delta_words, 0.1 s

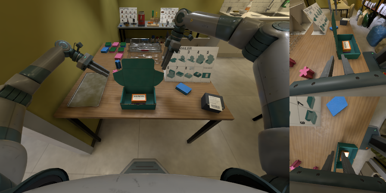R 127 370 570, -25 96 -10, 1 -10 -99, 30. L -263 416 553, 77 64 -2, 6 -10 -99, 30. Base. Head 0 50. Camera 1400, 0 77 64, 100 0 0

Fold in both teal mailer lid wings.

R down 4 near 1 L right 4 down 4 away 1 tipaway 0 B500500500
